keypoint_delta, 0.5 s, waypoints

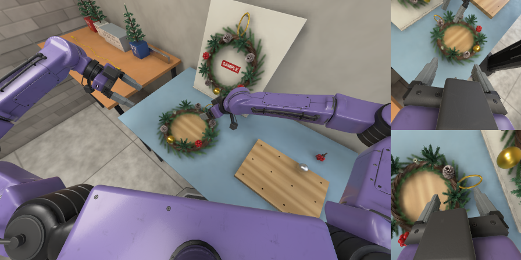R 68 498 404, -41 80 44, 74 1 67, 83. L -239 367 380, 70 71 -7, -10 -1 -100, 84. Base. Camera 573, 0 86 52, 100 0 0

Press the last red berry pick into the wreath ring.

R540431476516515486505502497 L500500500 B500500500
